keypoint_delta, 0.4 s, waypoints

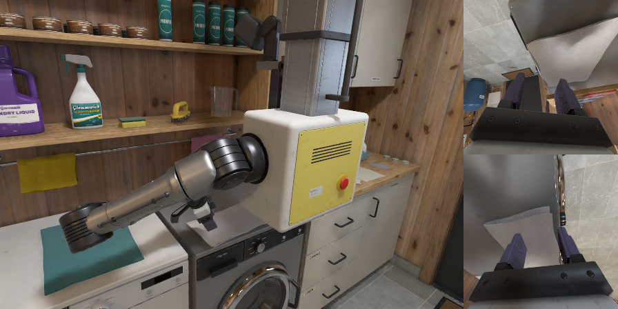R 163 553 1050, -6 99 9, 56 11 -82, 56. L -61 545 878, 38 88 28, -24 -20 95, 54. Base. Camera 653, 1 31 95, 100 -4 0

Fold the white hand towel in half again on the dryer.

R498500503499500499502500501 L501500501500499505502501497 B500501500
